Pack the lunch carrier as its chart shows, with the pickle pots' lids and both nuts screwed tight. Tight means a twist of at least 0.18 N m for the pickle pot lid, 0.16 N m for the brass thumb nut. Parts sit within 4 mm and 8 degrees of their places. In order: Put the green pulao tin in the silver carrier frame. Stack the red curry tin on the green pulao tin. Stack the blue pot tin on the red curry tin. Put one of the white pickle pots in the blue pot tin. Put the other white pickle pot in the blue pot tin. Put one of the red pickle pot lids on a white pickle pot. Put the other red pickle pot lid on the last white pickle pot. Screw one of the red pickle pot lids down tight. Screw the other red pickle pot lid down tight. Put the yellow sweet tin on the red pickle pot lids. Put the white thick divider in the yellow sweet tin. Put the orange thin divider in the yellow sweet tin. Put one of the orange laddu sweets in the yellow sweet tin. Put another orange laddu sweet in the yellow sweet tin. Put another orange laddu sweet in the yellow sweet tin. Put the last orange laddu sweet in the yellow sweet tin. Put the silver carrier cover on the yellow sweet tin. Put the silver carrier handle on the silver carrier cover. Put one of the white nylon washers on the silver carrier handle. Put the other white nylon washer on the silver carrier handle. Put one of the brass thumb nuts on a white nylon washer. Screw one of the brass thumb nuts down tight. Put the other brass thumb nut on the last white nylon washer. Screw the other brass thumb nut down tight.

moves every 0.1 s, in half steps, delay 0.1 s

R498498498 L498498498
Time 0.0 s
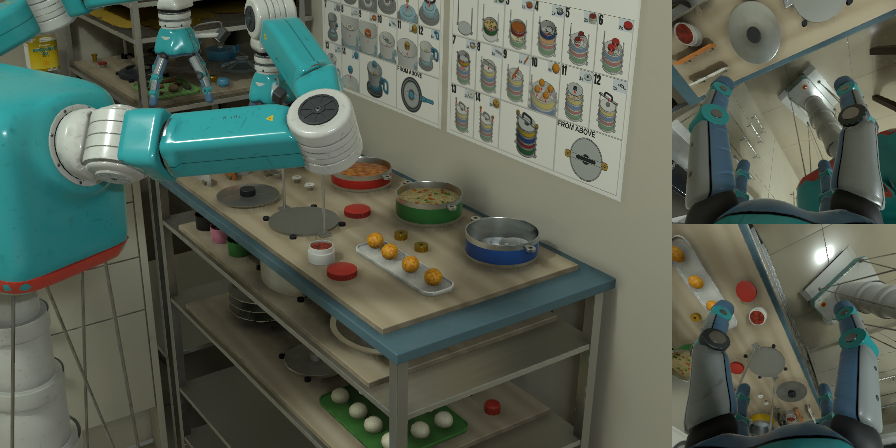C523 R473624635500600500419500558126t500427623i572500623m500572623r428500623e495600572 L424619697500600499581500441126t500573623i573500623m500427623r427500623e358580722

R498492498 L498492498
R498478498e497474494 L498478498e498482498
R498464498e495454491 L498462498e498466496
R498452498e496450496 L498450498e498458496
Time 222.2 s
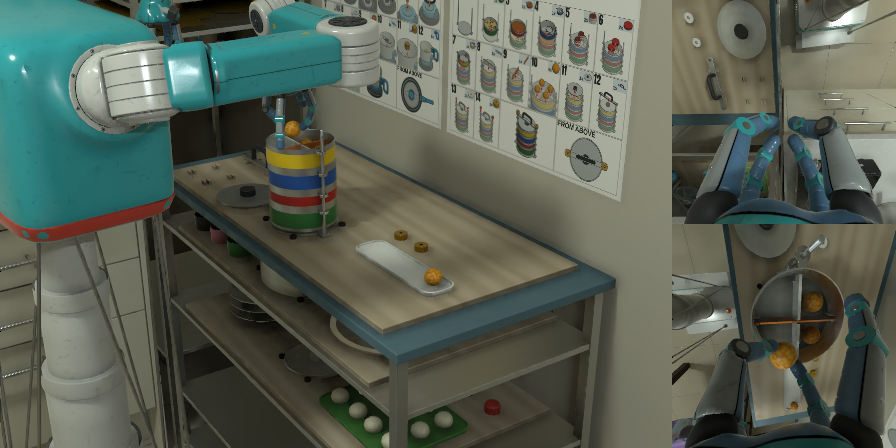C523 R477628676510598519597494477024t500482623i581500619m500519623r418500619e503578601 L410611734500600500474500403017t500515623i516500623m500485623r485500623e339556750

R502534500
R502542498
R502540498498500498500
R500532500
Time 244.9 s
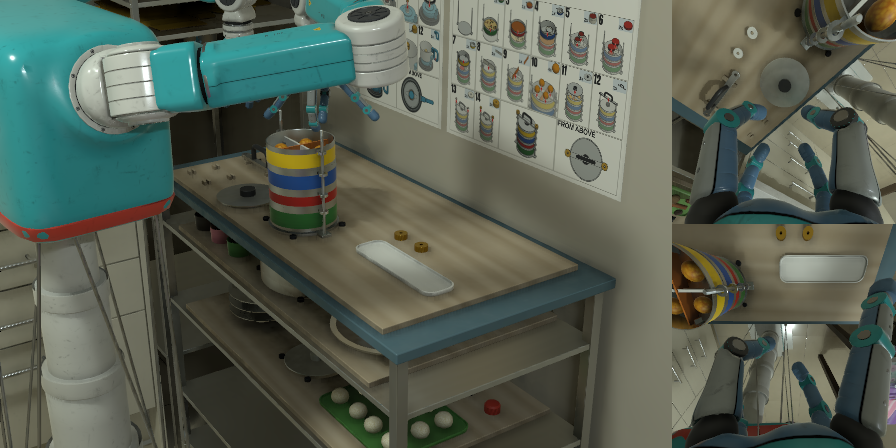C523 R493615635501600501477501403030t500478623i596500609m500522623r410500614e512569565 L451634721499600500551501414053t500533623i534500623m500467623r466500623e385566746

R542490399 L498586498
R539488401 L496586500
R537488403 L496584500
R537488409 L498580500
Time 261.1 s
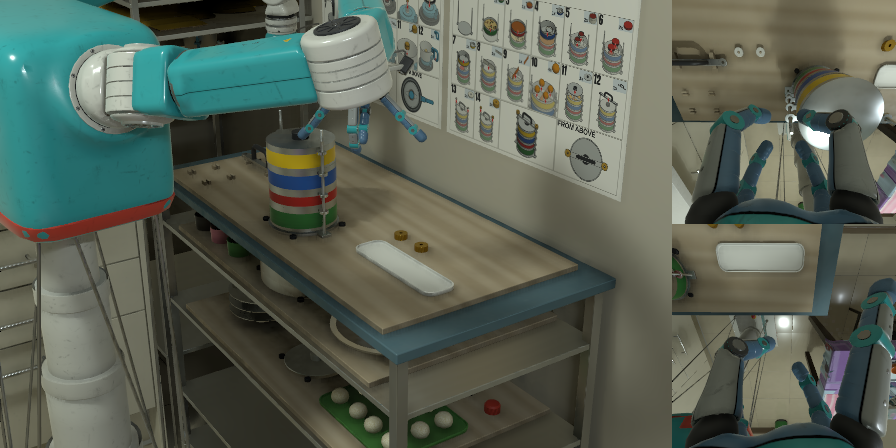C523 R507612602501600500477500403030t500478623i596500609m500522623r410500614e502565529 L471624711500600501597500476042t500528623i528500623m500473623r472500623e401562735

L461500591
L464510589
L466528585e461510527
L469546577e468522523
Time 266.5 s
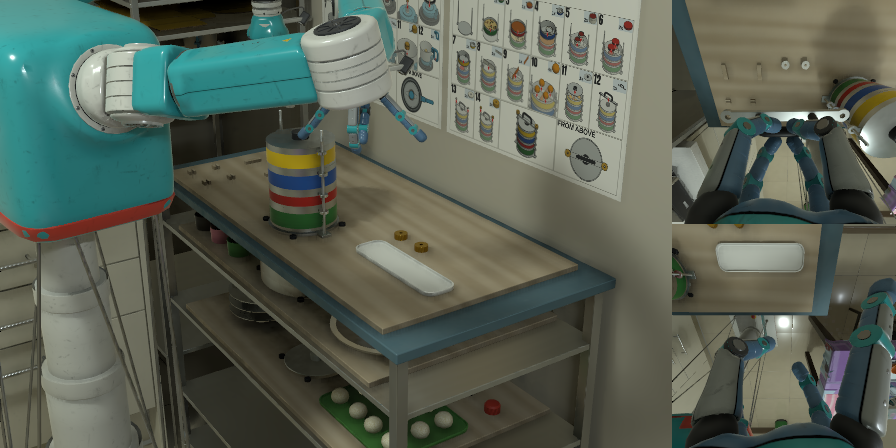C523 R507612602501600500477500403030t500478623i596500609m500522623r410500614e502565529 L466618731500600500597500476013t500513621i513500621m500487621r487500621e394560739

L531470400
L532486397
L532492397
L532494398
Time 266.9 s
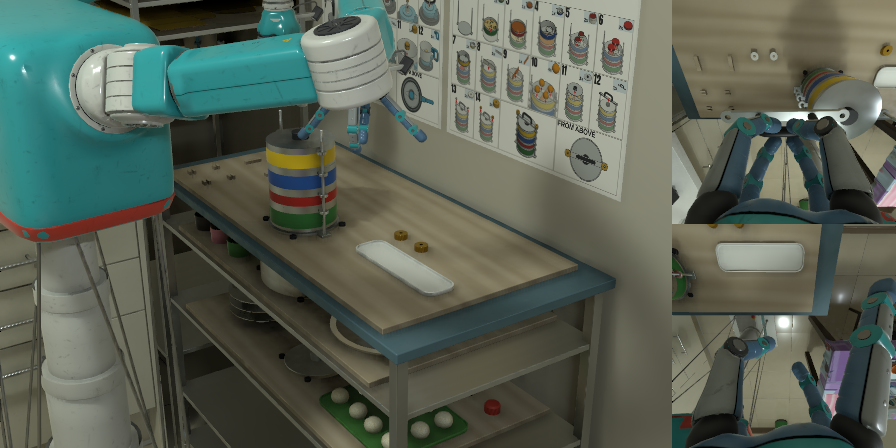C523 R507612602501600500477500403030t500478623i596500609m500522623r410500614e502565529 L473614709500600500597500476013t500513621i513500621m500487621r487500621e404557730

L532494398
L529494404
L523496424
L515496447
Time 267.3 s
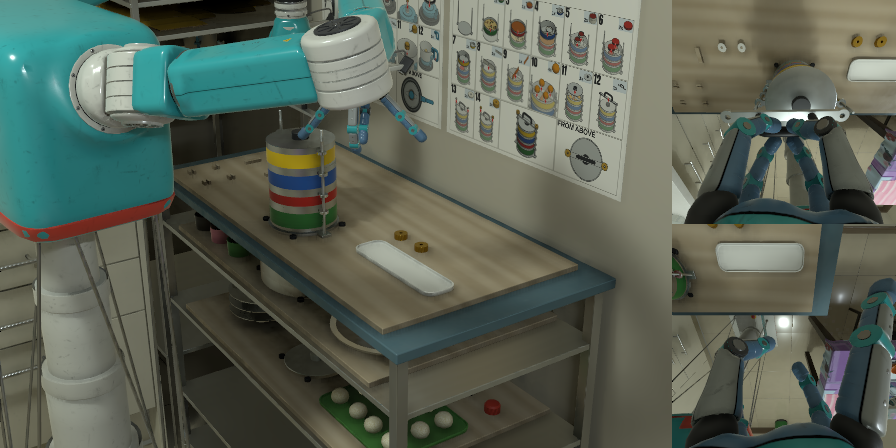C523 R507612602501600500477500403030t500478623i596500609m500522623r410500614e502565529 L480614688500600500597500476013t500513621i513500621m500487621r487500621e414557719

L507496472
hold
L498494500
hold
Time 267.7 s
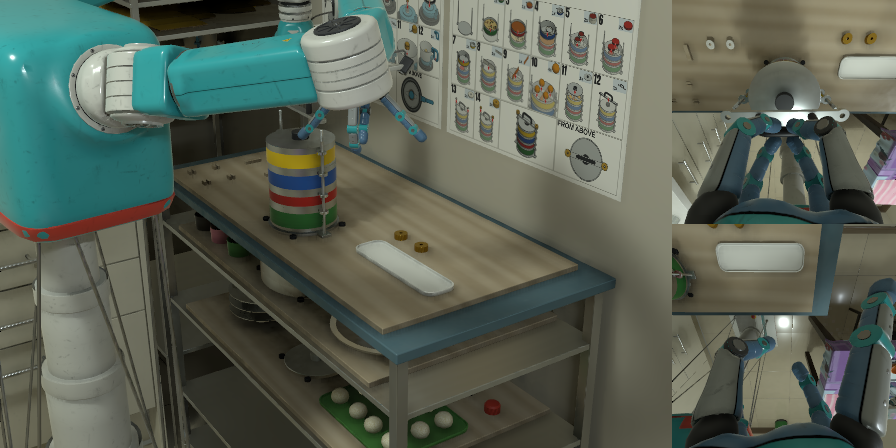C523 R507612602501600500477500403030t500478623i596500609m500522623r410500614e502565529 L481614685500600500597500476013t500513621i513500621m500487621r487500621e415557717

hold
hold
L498508500500500498500
L498520502498500496500
L498522502498502496500
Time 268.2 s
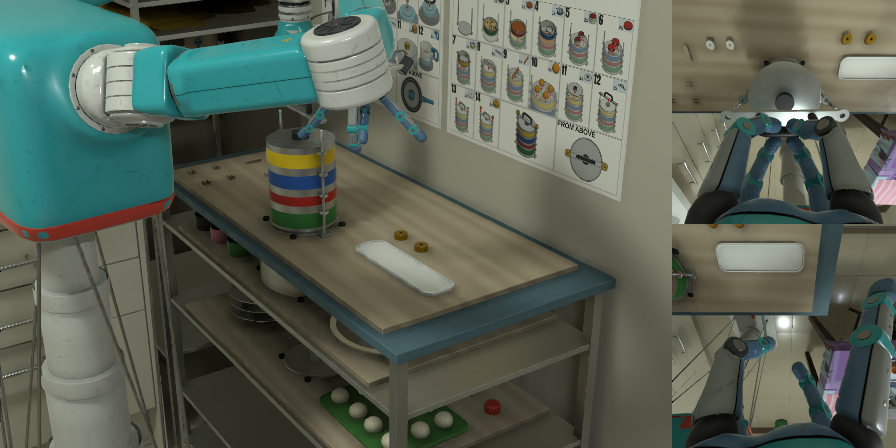C523 R507612602501600500477500403030t500478623i596500609m500522623r410500614e502565529 L481616685501600500597499476013t500513621i513500621m500487621r487500621e415558718

L498518502i485499492r515499492
L498516500i485499492r515499492e500502500
L498520498i485499492r515499491
L498518498i485499492r515499491
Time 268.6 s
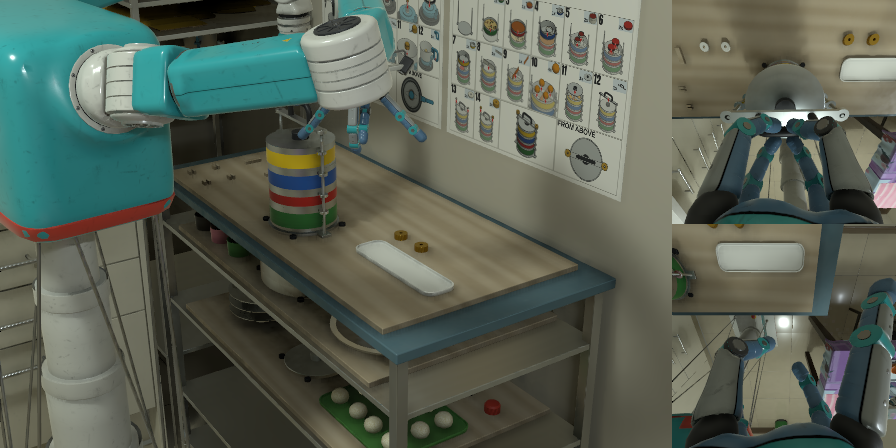C523 R507612602501600500477500403030t500478623i596500609m500522623r410500614e502565529 L481621686502600499597498475013t500513621i513500621m500487621r487500622e415560718

L498514500t500491495i485499492r515499491
L498506500i485499492r515499491
Li485499492r515499491
Li485499492r514499491
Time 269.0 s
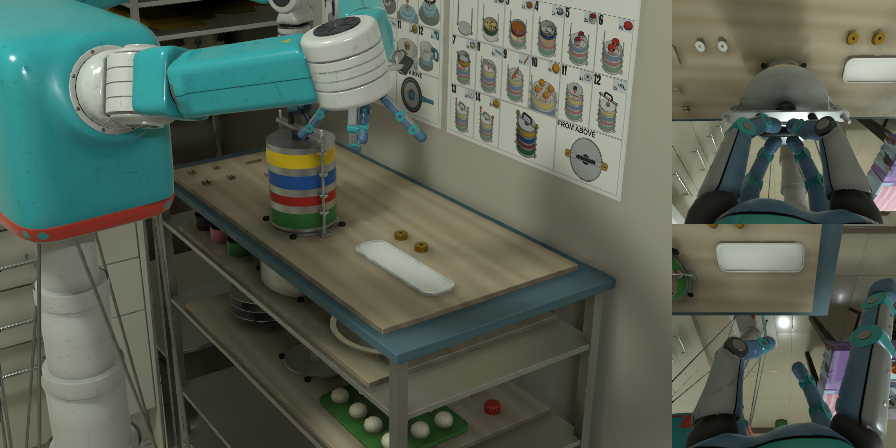C523 R507612602501600500477500403030t500478623i596500609m500522623r410500614e502565529 L481624686502600499597498475013t500513621i513500621m500487621r487500621e415561719

Li485499492r514499491
L498500498t500493496i489499494m500512494r511499494
L498498498t500498499i496500498m500504498r504500498
Lt500501500i501500500m500499500r499500500
L498496498t500502500i502500500m500498500r498500500
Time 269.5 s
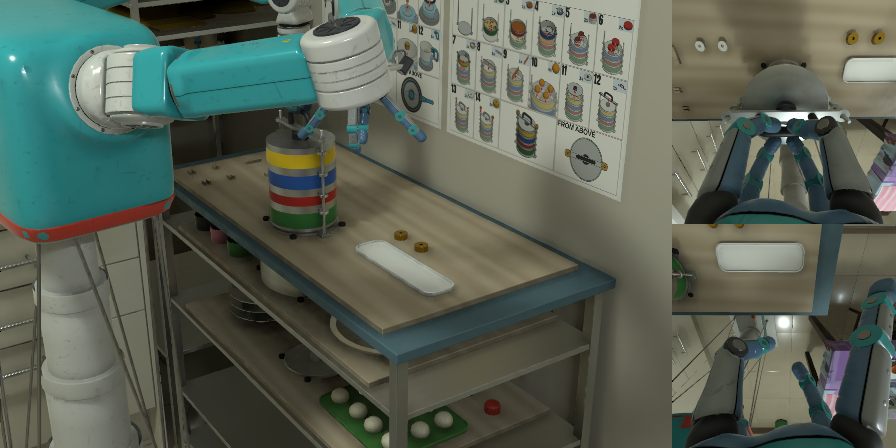C523 R507612602501600500477500403030t500478623i596500609m500522623r410500614e502565529 L481624686502600499597498475016t500515622i515500622m500485622r486500621e415561719

Lt500503500i503500500m500497500r497500500
L498496498t500504500i504500500m500496500r496500500
L498492500t500510501i510500501m500490501r490500501
L498476500t500511501i511500501m500490501r490500501
L498462504t500507501i507500501m500493501r492500501
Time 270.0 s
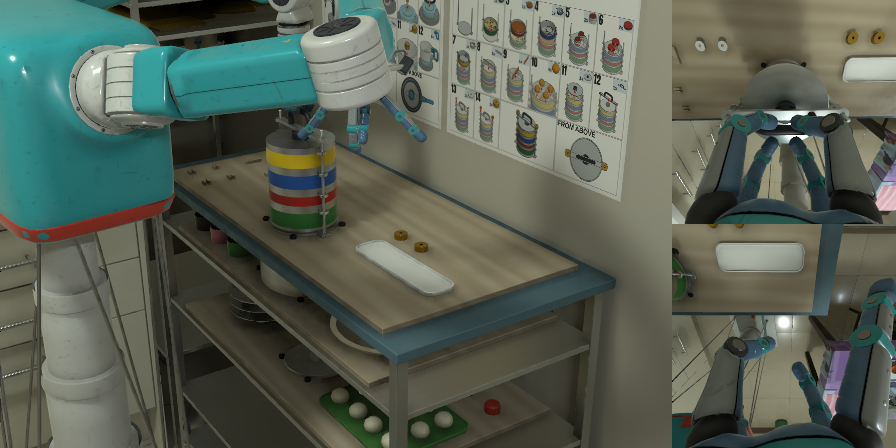C523 R507612602501600500477500403030t500478623i596500609m500522623r410500614e502565529 L481622686502600499597498475032t500523622i522500622m500478622r478500622e415560719

L496466520r496500501
L494478542m500499501
L494486568502500502500
L492490588
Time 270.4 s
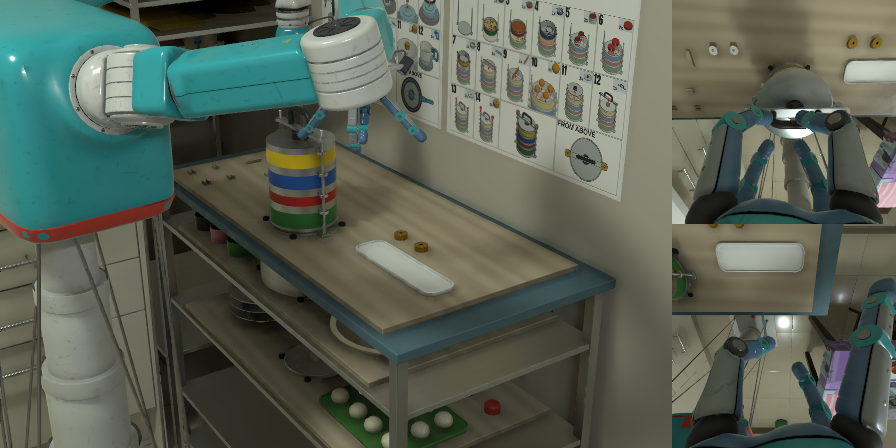C523 R507612602501600500477500403030t500478623i596500609m500522623r410500614e502565529 L480617695502600500597498475038t500526623i526500623m500475623r474500623e412559722

L489494595
L487500597500500502500
L490520589
L493542580
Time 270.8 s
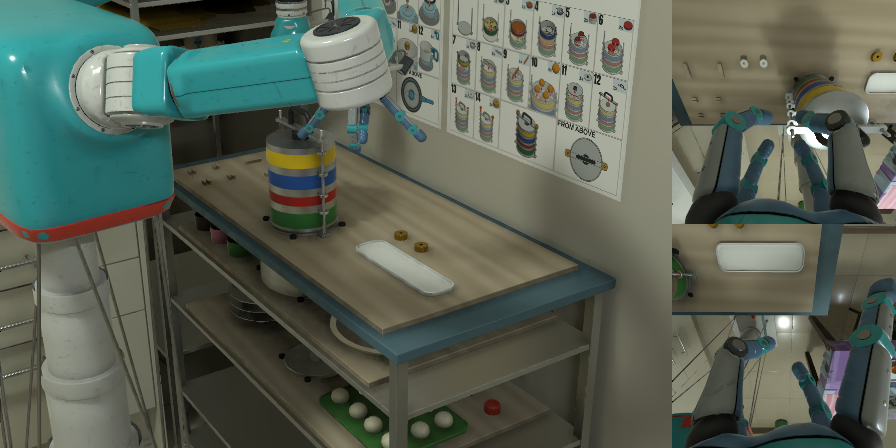C523 R507612602501600500477500403030t500478623i596500609m500522623r410500614e502565529 L478619716500600499597499475038t500526623i526500623m500475623r474500623e406561729

L494566564502500500500
L493584552
L494592544
L494592540
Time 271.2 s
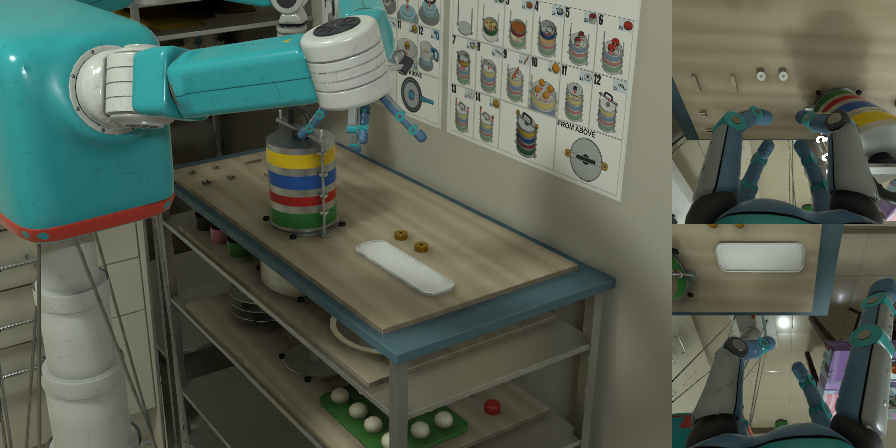C523 R507612602501600500477500403030t500478623i596500609m500522623r410500614e502565529 L477637728500600500597500476038t500526623i526500623m500475623r474500623e405572733

L494592538
L494594540
L494592540
L497582536
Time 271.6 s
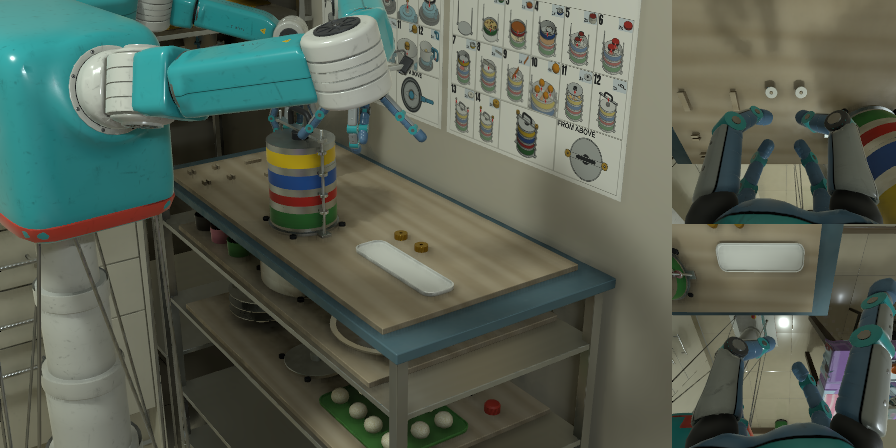C523 R507612602501600500477500403030t500478623i596500609m500522623r410500614e502565529 L476658737500600500597500476038t500526623i526500623m500475623r474500623e406585732

L495564528
L496542518
L497520510
hold
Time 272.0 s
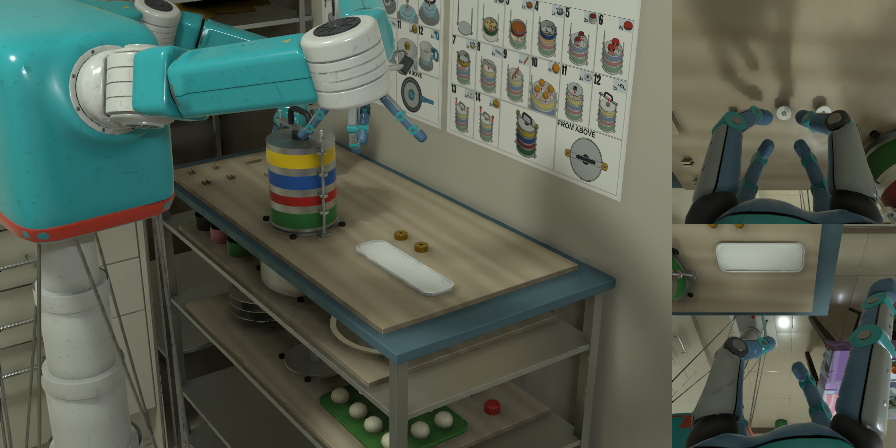C523 R507612602501600500477500403030t500478623i596500609m500522623r410500614e502565529 L476670742500600500597500475038t500526623i526500623m500475623r474500623e408593729

hold
hold
hold
L500516498
L502536498
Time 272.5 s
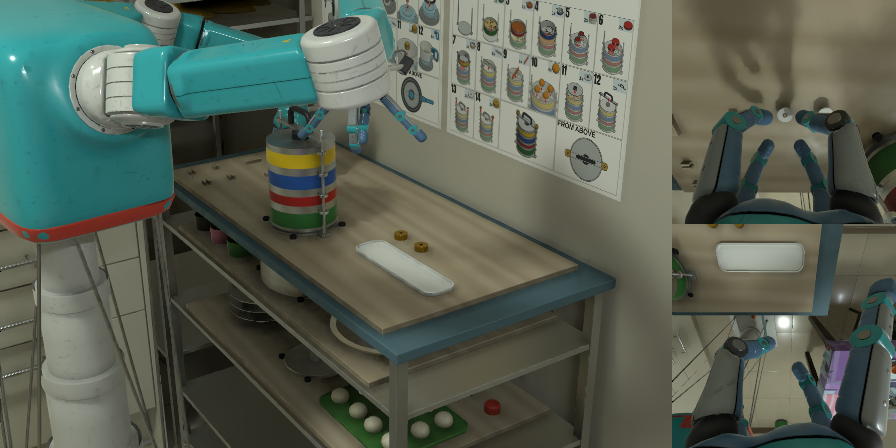C523 R507612602501600500477500403030t500478623i596500609m500522623r410500614e502565529 L476671742501600500597499476038t500526623i526500623m500475623r474500623e408594729

L502542496
L500534498
L498518498
hold
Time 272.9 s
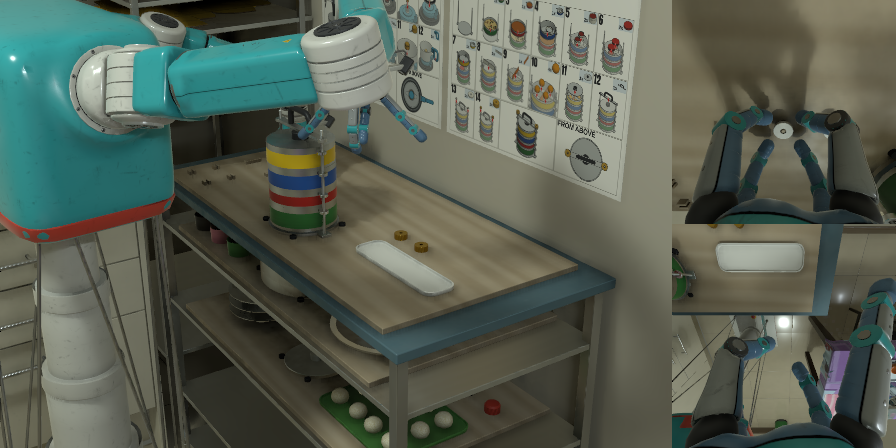C523 R507612602501600500477500403030t500478623i596500609m500522623r410500614e502565529 L476679741500600500597500476038t500526623i526500623m500475623r474500623e410600724

hold
Lt500497500i497500500m500505500r504500500
Lt500490500i490500500r510500500
Lm500506499r507500500
Lt500496500i495500500m500506500r505500500
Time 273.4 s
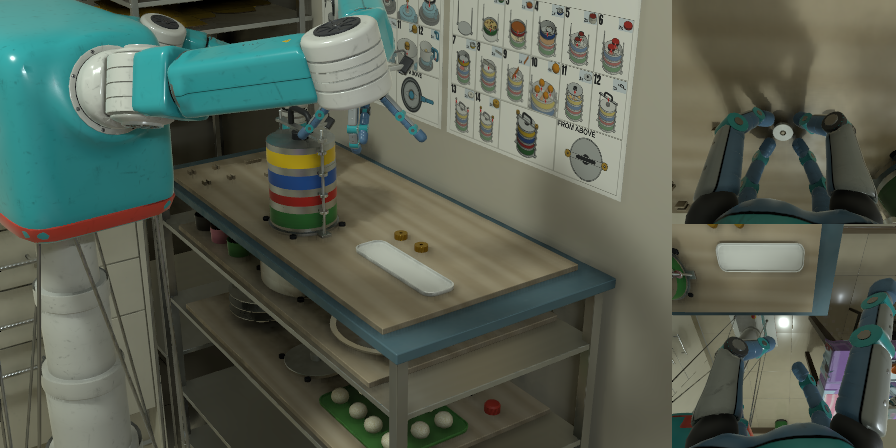C523 R507612602501600500477500403030t500478623i596500609m500522623r410500614e502565529 L476679741501600500597500476027t500519623i519500623m500479623r480500623e410600724

Lt500497500i496500500m500505500r504500500
Lt500498499i496500498m500504498r505500498
L500494500t500496499i495500498m500504498r506500498
L500478500i494500498m500504498r505500498
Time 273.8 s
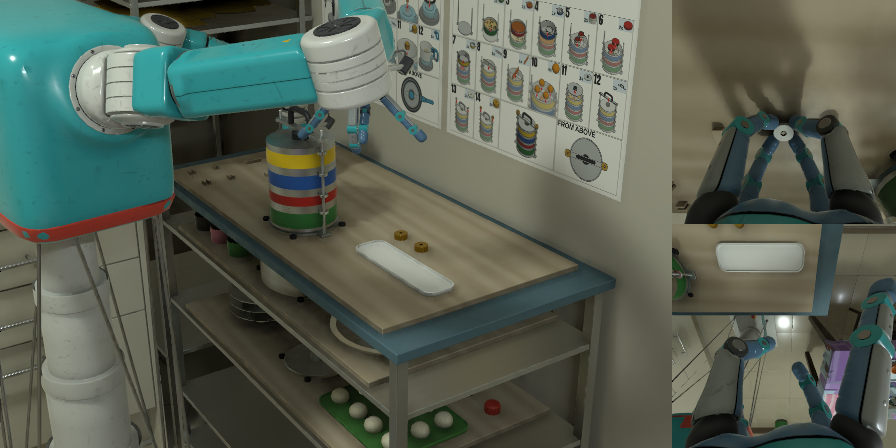C523 R507612602501600500477500403030t500478623i596500609m500522623r410500614e502565529 L476679742500600500597500476020t500517623i517500623m500483622r484500623e410600724

L498462498t500497499i495500498
L498456500
L498460500
L500474498
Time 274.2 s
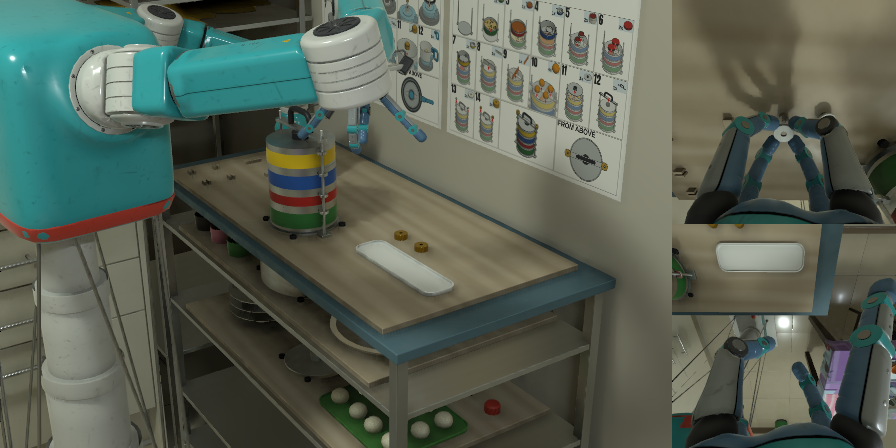C523 R507612602501600500477500403030t500478623i596500609m500522623r410500614e502565529 L476671742501600500597500476019t500516623i516500623m500484622r484500623e408594728

Lm500503499
hold
hold
L499476488
L502452478
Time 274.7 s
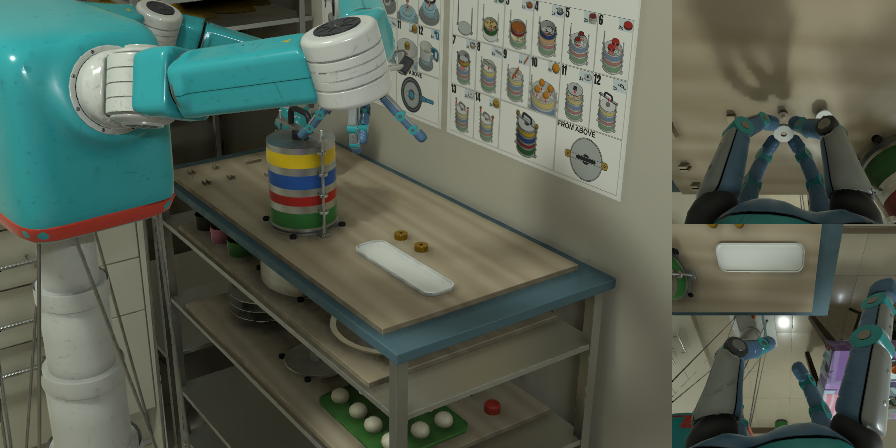C523 R507612602501600500477500403030t500478623i596500609m500522623r410500614e502565529 L476670741500600500597500476019t500516623i516500623m500483622r484500623e408592729

L507426469
L508410459
L508400455
L508400455500500502500
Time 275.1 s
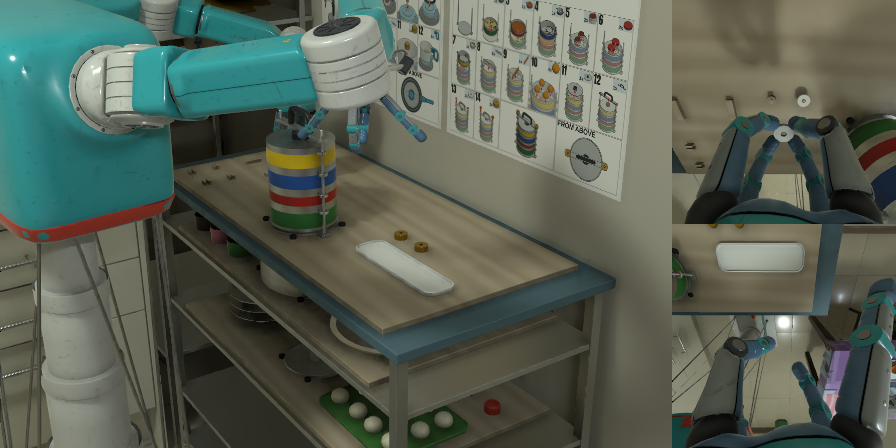C523 R507612602501600500477500403030t500478623i596500609m500522623r410500614e502565529 L478654734501600500597499475019t500516623i516500623m500483622r484500623e407581732

L508400455
L508400453
L508402453e508440483
L509406451
